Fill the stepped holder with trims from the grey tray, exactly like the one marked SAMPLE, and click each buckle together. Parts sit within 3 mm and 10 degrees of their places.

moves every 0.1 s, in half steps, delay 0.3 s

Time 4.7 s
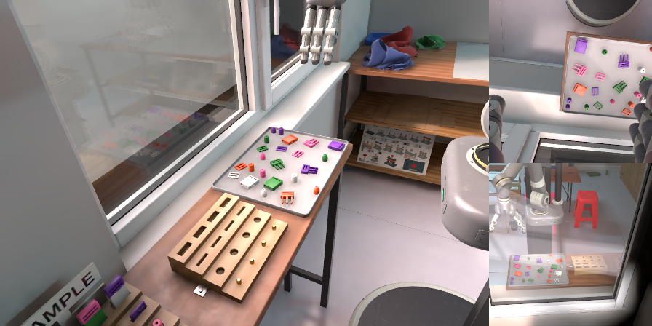C534 R552562480500600500456500410152t500408676i530590678m500590678r470590678e612479403

hold
Ri500503499r500503499
Ri500513494r500513494
Ri500520490r500520490
Ri500528482r500528482
Ri500522485r500522485
Ri500515489r500515489
Ri500507494r500507494
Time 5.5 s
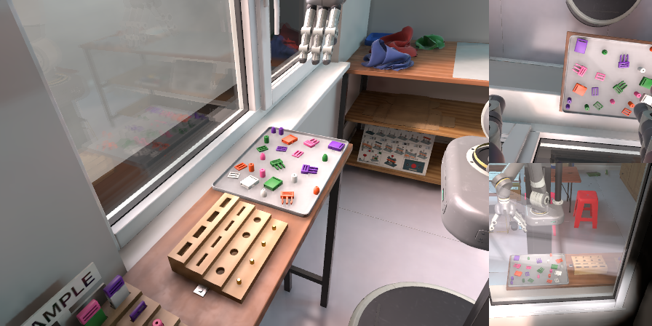C534 R552562480500600500456500410152t500407676i530613666m500590678r470613666e612479403

hold
Rt500501500i500501499m500499500r500501499
R496504498500504500500t500503502m500495502
R491512494500512500500t500512505i500501499m500481506r500501499
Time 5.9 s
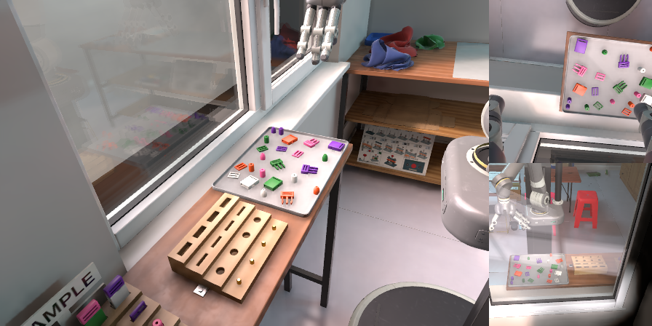C534 R552562480500600500456500410152t500407676i530622660m500590678r470622660e612479403

R485518489500518500500t500504500i500503497m500496500r500503497
R482524486500522500500t500503499m500499498
R480528482500528500500t500505497m500499496
R476530480500530500500t500507498m500494498
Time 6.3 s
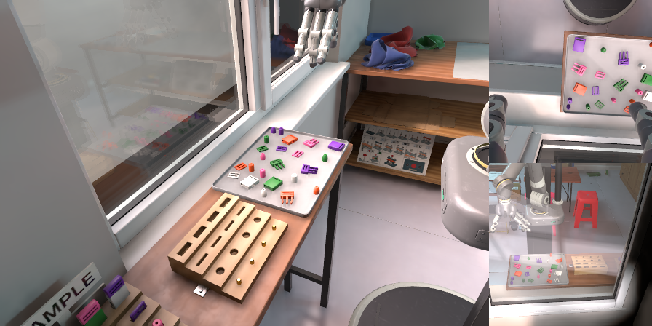C534 R550565478500600500446500416141t500415679i530620661m500579681r470620661e612479403

R474532481500532500500t500509499m500491499
R473534480501532502500t500509499m500489499
R476536480501532502500t500508500m500489500
R476534480500532500500t500507500m500488500
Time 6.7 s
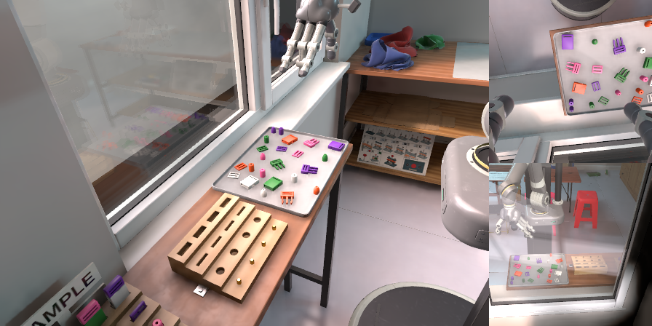C534 R545571475501600500430500429131t500421677i530620661m500575678r470620661e610480404

R476534480500532500500t500506499m500488500
R475534479501532502500t500507499m500488500
R475534479501532502500t500508499m500488500
R474534477498530501500t500509500m500488498
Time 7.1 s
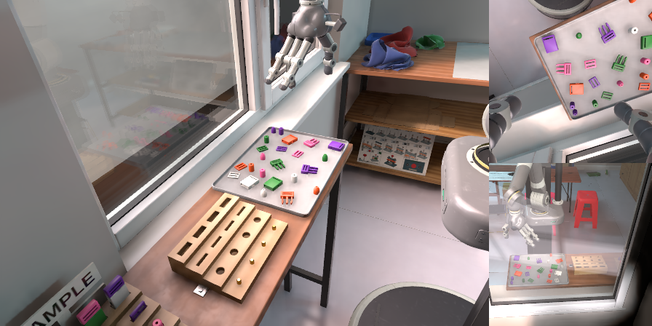C534 R539580470501600500414501449109t500429676i530620661m500561678r470620661e607480405

R475532479498530501500t500509500m500488493
R476528480501530502500t500510500m500488488
R480526482501528502500t500510500m500488484
R481524484500524500500t500510500m500495492
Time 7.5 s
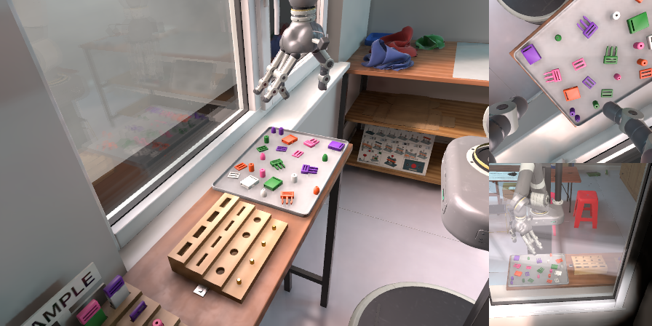C534 R534587465501600499404500472085t500438676i530620661m500546676r470620661e604481406

R485518489500518500500t500509498m500496494
R490512493500512500500t500512491m500497498
R497508495500508500500t500512486
Rt500512484
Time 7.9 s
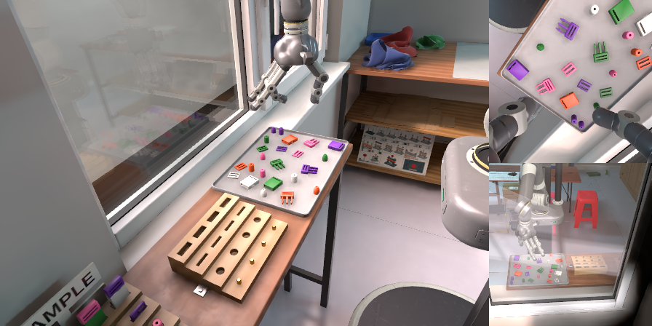C534 R529592462501600500400501490063t500449676i530620661m500535662r470620661e600482407

Rt500509492m500497498
Rt500506500i500501499m500488495r500501499
Rt500498501i500504496m500499500r500504496
Rt500499497m500502501
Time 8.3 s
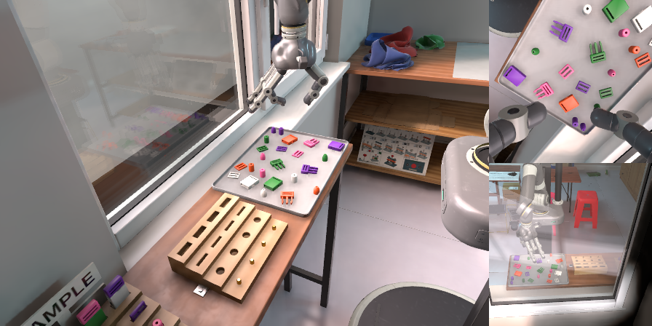C534 R529593461501600500400501494045t500464660i530620661m500532660r470620661e600483407

Rt500498498m500507504
Rt500489509i500503497m500514511r500503497
Rt500471519m500533519
Rt500455518i500503497m500549517r500503497
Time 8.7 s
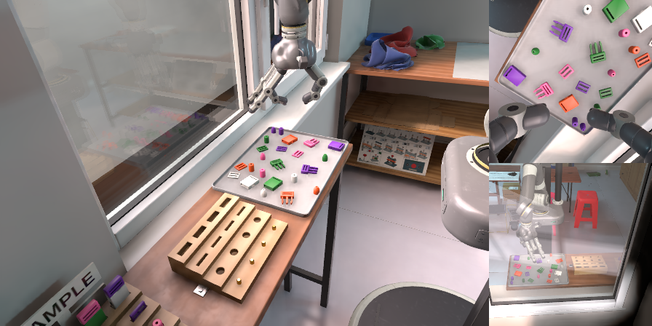C534 R529593461501600500400501494042t500465658i530620661m500530660r470620661e600483407

Rt500458510i500503497m500542509r500503497
Ri500503497m500524501r500503497
Rt500487499i500503497m500513498r500503497
Rt500492497
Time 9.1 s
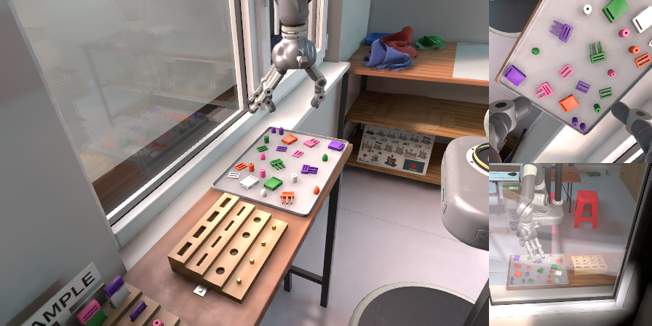C534 R529593461501600500400501494130t500425679i530618663m500578680r470618663e600483407

Rt500493498i500505496r500505496
R495500496501502502500t500498499i500509492m500499500r500509492
R485504486504508499500t500507502i500507494m500486504r500507494
R474508474508514497500t500506500i500506494m500495500r500506494
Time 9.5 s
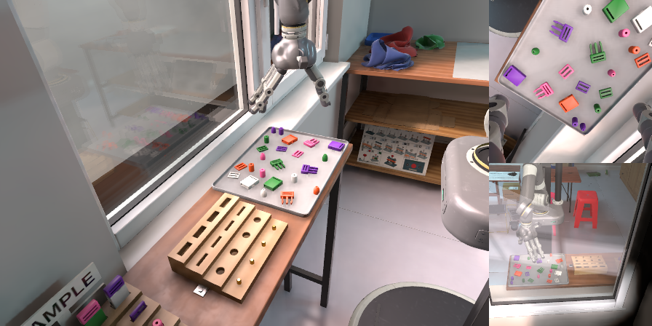C534 R529593461501600500400501494152t500409677i530616664m500590678r470616664e600483407

R464510464510520497500t500506500m500498500
R460510458512524496500t500504501i500502498m500492502r500502498
R457512454514526495500t500501498i500505495m500499498r500505495
R452514453515528494500t500508498m500493498
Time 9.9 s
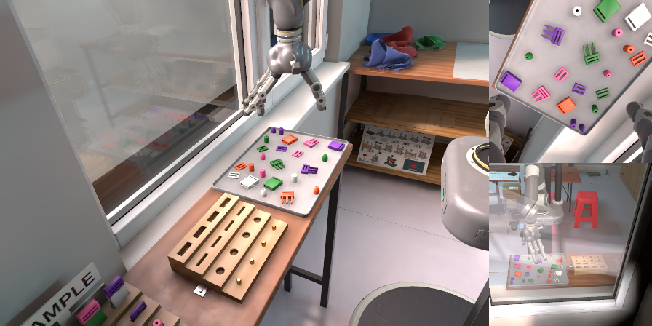C534 R523595457502600505400502504145t500415678i530620661m500583680r470620661e597483406

R449512450515528494500t500508498m500496497
R449512450516528496500t500509499i500506495m500492499r500506495
R451512449515528497500t500507499m500489499
R449512450514530495500t500507500m500488500
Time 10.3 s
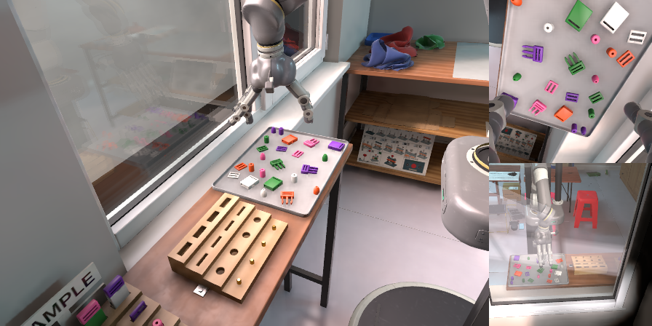C534 R513598446509598515404505526131t500422676i530619662m500576679r470619662e589485403

R449510453515530494500t500507500m500488500
R451510452515528494500t500507500m500487500
R452512451515528497500t500507500m500488500
R453520452515528497500t500508500m500488500
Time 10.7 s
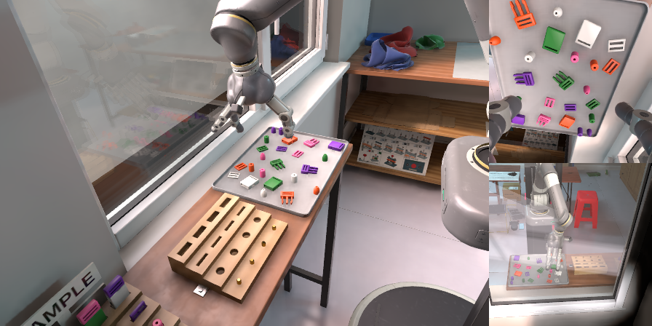C534 R502600436518596523413504549110t500429676i530624657m500563678r470624657e576491399

R457534457514526495500t500509500m500488500
R469546468511520495500t500509500m500488500
R489552488t500509500m500488500
R502550503t500509500m500488500
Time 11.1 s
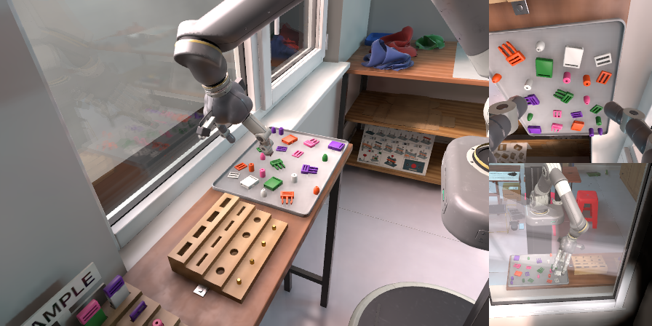C534 R492605425527592529426501567088t500437676i530625657m500548678r470625657e562500394

R505542507t500509500m500495500
R501528504t500511500m500495500
R501512502501500502500t500511500m500497500
Rt500512500
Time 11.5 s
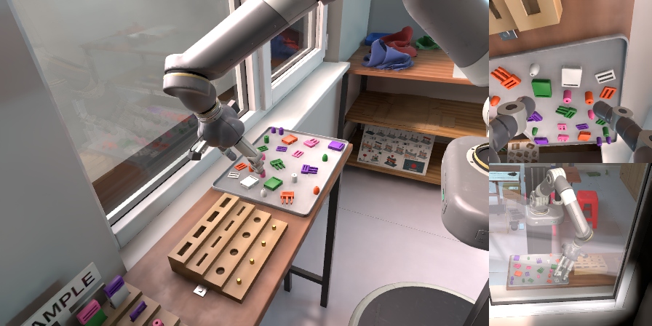C534 R491615424530591530429500570065t500447676i530625657m500535678r470625657e556506394

Rt500512500
Rt500506499i500499501m500490498r500499501
Ri500500499m500499500r500500499
Rt500503499m500501500
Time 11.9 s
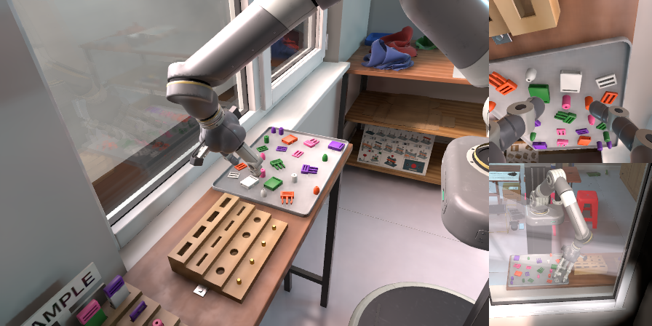C534 R491617425529591530429500570050t500460676i530625657m500533678r470625657e556506394

R500500500t500503500
R498506501i500505496r500505496
R497510502499500498500i500505496r500505496
R497512502
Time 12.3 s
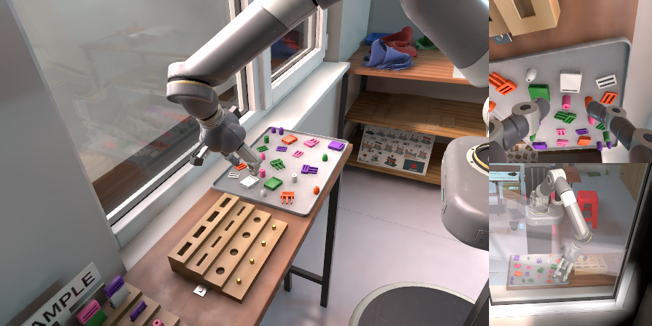C534 R491617425529591530429500570044t500464675i530620661m500531678r470620661e556506394

R498512501
R500510500
R500510500
R500512500
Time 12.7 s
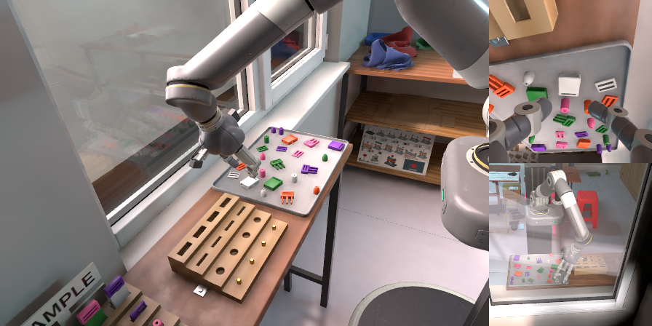C534 R490620425530591530429501570043t500465676i530625657m500532678r470625657e554507394

R500512500
R500510500
R500510500
R500512500
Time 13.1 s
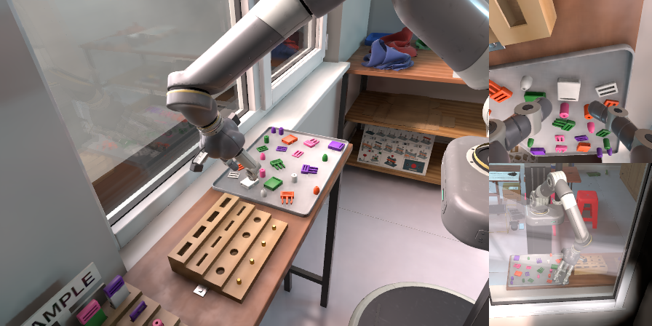C534 R490622425530591530429500570043t500465676i530625657m500532678r470625657e553508394

R500512500
R500512500
R500510500
R500510500
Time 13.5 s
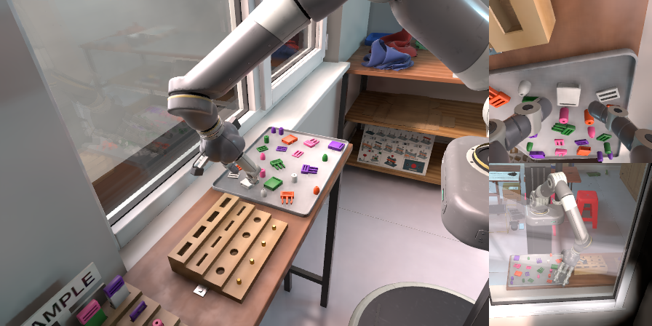C534 R490625425530591530428500570043t500465676i530625657m500532678r470625657e552510394

R500510500
R500512500e497504510
R500512500
R500510500
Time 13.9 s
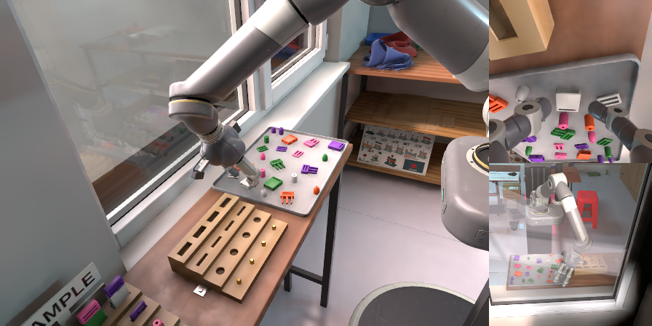C534 R490627425530591530429500570043t500465676i530625657m500532678r470625657e552511395

R502508499
R500506500
R501506502
R500504500
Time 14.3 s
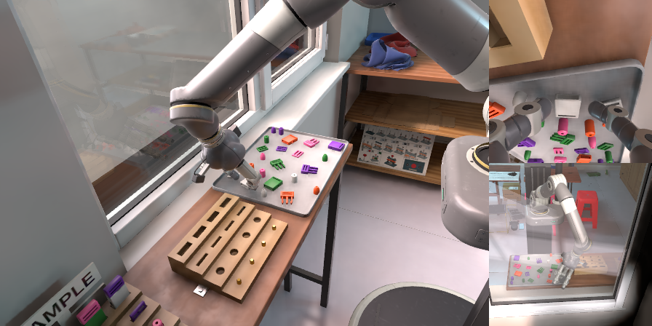C534 R490629425530591530428500570043t500465676i530625657m500532678r470625657e551512396

R500502500
R500504500
hold
R500500500t500499500
hold
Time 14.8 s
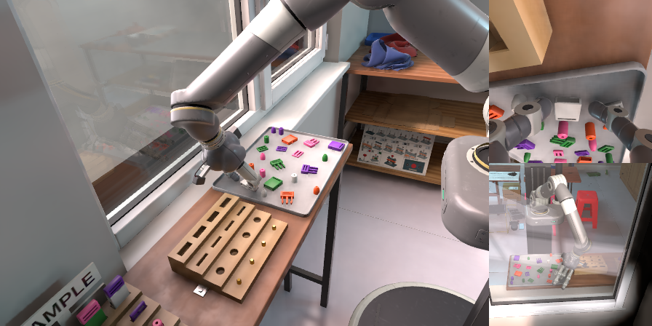C534 R490630425530591530428501570043t500466676i530625657m500532678r470625657e550512396

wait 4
R504500499t500500501
R506500498
hold
hold
Rt500504500m500496500
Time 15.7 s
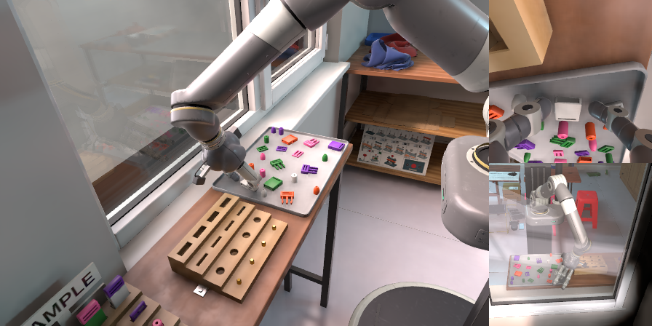C534 R491630425530591530429500570043t500465676i530625657m500532678r470625657e551512396

Rt500506500
Rm500496500
Rt500506499m500496500
Rt500506499m500496500
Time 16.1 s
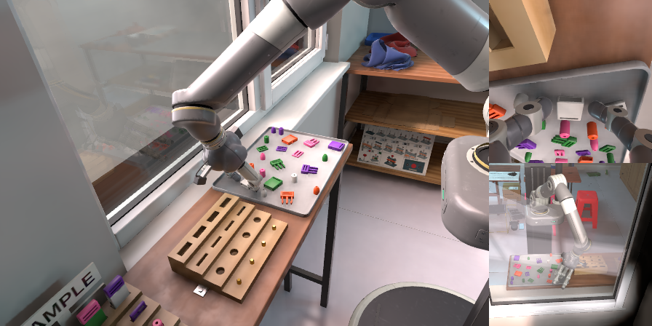C534 R491630424530591530429501570037t500469676i530625657m500529678r470625657e551511396

R501502502t500506500m500496501
Rt500501500m500501500
Rt500502499i500499501m500496498r500499501
Rt500506498i500495504m500490497r500495504
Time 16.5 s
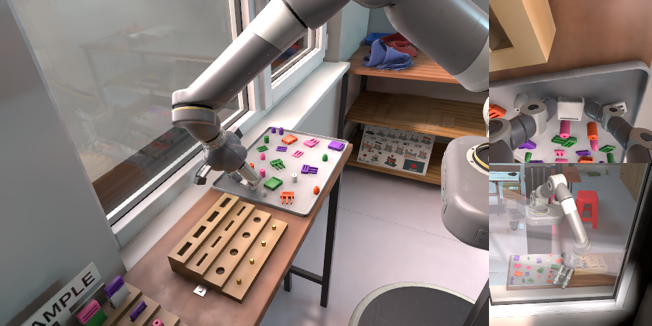C534 R491630424530591530429501570029t500474676i530625657m500526678r470625657e551511396

Rt500508497i500493506m500487496r500493506
Rt500508498i500493506m500489497r500493506
Ri500492506r500492506
Rt500504499i500492506m500495499r500492506
Rt500502500i500492506m500497500r500492506
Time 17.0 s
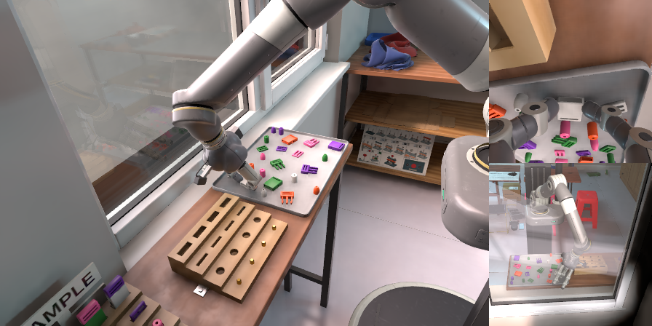C534 R491630425530591530429501570025t500475675i530620661m500523677r470620661e551511396

Ri500492505m500496499r500492505
Rt500501500i500496503m500497499r500496503
R500498500i500499500m500496499r500499500
R498496501t500503499i500498501m500495498r500498501
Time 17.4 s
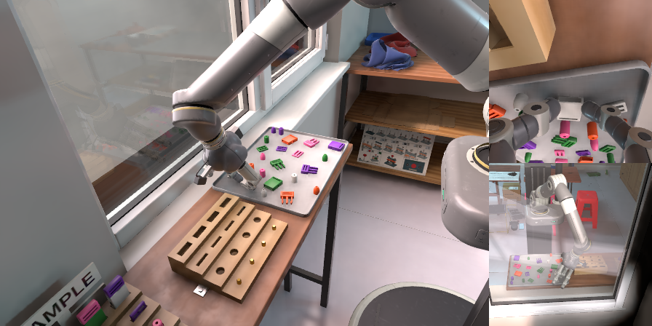C534 R491630425530591530429500570024t500476675i530611668m500524678r470611668e551511396

R498494501i500498501m500495499r500498501
R500492500t500504499i500496502m500495499r500496502
R500492500500502500500i500496502m500495499r500496502
R502492499t500503500i500496502m500496499r500496502
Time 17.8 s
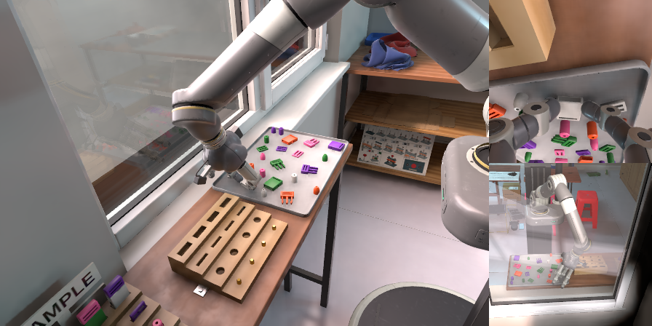C534 R491630425530591530428500570023t500476675i530607670m500522677r470607670e551511396

Rt500501500i500499501m500499500r500499501
Rt500502500i500501500m500498500r500501500
R500500500t500502501i500522485m500500502r500522485
Rm500499502
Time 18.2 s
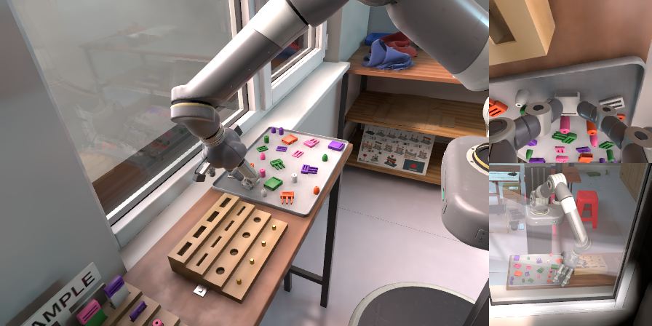C534 R491628425530591529429500570014t500479675i530603672m500517676r470603672e552510396

Rt500502501m500499501
Rt500503501m500496501
Rt500504500m500495500
Rt500501500m500499500
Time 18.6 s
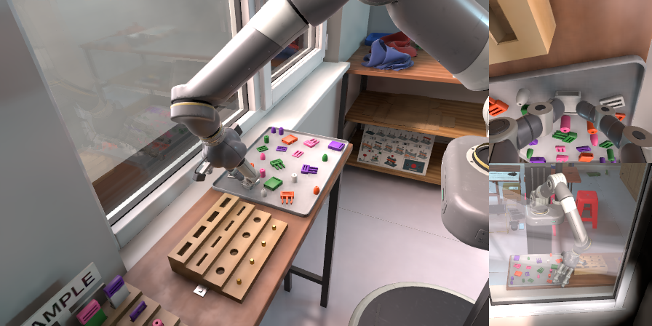C534 R491628425530591529429500571012t500481675i530621660m500517678r470621660e552511396

hold
Rm500500499
Rt500499500
Rt500501500m500499500
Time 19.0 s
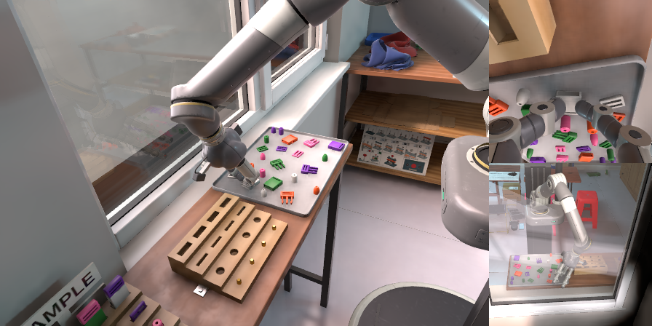C534 R491628424530591529429500571011t500482676i530624657m500516679r470624657e552511396

Rt500503499i500498502m500496499r500498502
Ri500495504r500495504
hold
hold
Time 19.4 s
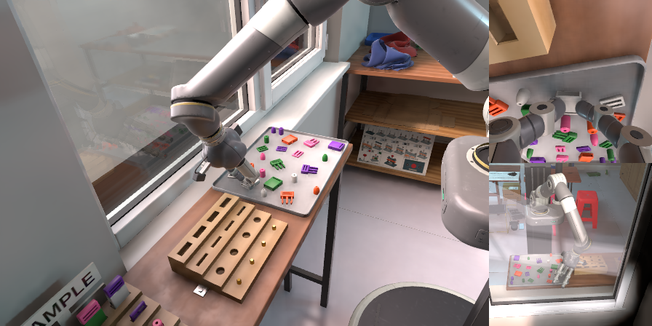C534 R491628425530591529429500571011t500482676i530624657m500516678r470624657e552511396

Ri500496503r500496503
hold
hold
hold
R500498500
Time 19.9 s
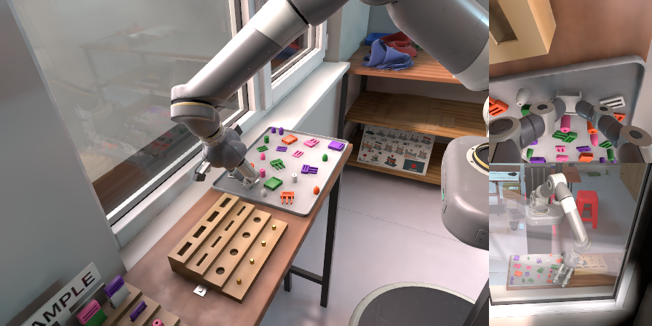C534 R491628425530591529429500571011t500482676i530617663m500516679r470617663e552511396

R500494500
R500490500
R500488500
R500486500
hold
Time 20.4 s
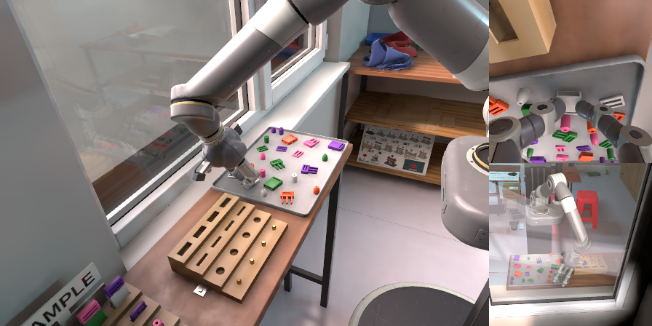C534 R491627424530591529429500571011t500482676i530616664m500516679r470616664e552510395

hold
hold
Ri500499501m500495498r500499501
Ri500497502r500497502e498498484
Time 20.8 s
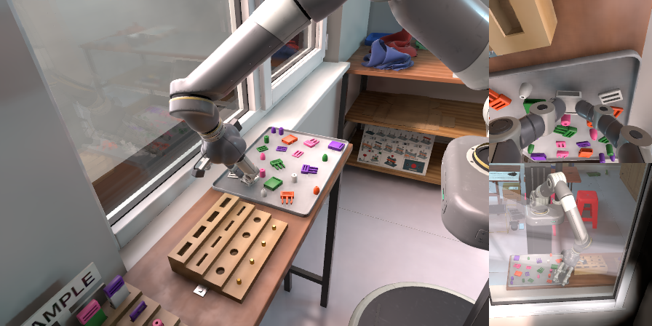C534 R491625424530591529429500571011t500482676i530616664m500516679r470616664e553509395

Ri500496503r500496503e497498468
Ri500496503r500496503e496500461
Ri500497502r500497502e496502461
Re496504461
Re496504461
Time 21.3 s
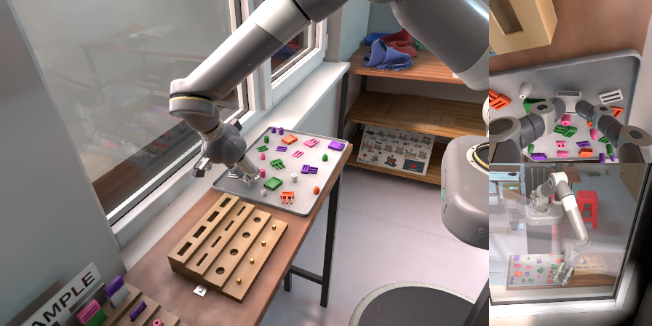C534 R491625424530591529429501571011t500482676i530614666m500516678r470614666e552509390

Re495506462
Re495508462
Re494510460
Re495512459
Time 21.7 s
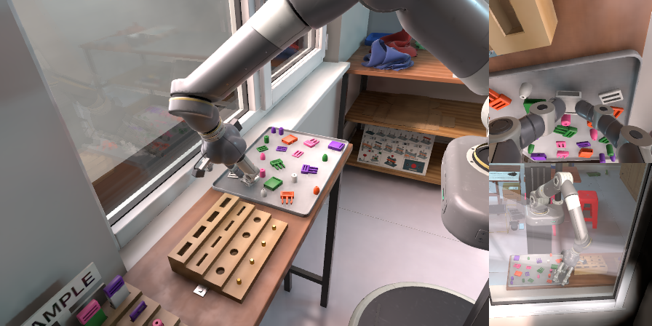C534 R491625424530591529429500571011t500482676i530611667m500516678r470611667e551510381

Re496512461
Re495514462
Re494516460
R500488500e499510468
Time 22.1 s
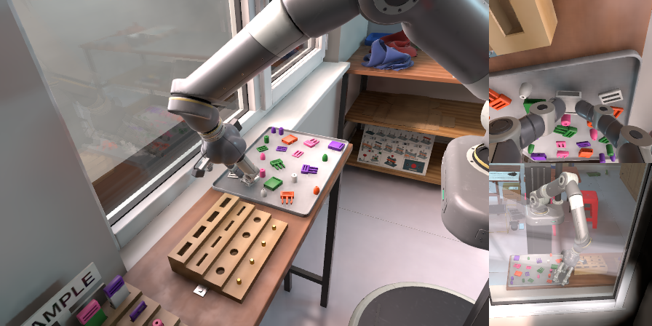C534 R491625424530591529429500571010t500482676i530611667m500516678r470611667e549513373

R500468500
R500450500500502503500
R502444496499504508500
R503452490498508514500
